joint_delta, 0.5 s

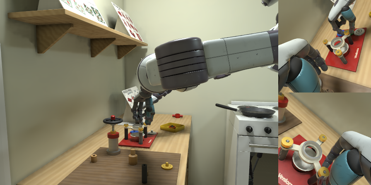R joints 87 51 -88 101 50 -50 43, 755 -198 110, 0 0 -100, 95 31 0, 11, tips 21 36 153, 23 79 154, 9 56 78. L joints 95 45 -91 112 57 -54 38, 677 48 189, 0 0 -100, -80 60 0, 49, tips 21 -23 153, 30 -93 155, 6 -93 154. Torso joints 520. Base. Camera 281 1089 457, 37 -92 -12, -93 -37 -1

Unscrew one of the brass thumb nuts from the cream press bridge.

R519507481459679585212489t502508498i501492498m500500500 L500500500500500500500501t500500500i500501500m500501500 B500500500
